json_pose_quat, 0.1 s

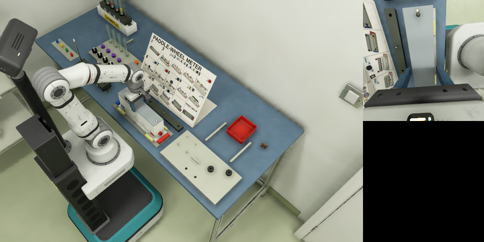R 303 -6 109, 0 0 -100, -100 0 0, 65. Base. Camera -207 -819 1356, 39 40 -83, 72 -69 0
{"arm": {"position": [0.303, -0.006, 0.109], "rotation": [0.000, -0.708, 0.706, -0.003], "gripper": 0.065}, "base": [0.000, 0.000, 0.000]}

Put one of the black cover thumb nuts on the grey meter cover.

{"arm": {"position": [0.304, -0.007, 0.116], "rotation": [0.001, -0.709, 0.706, -0.003], "gripper": 0.072}}
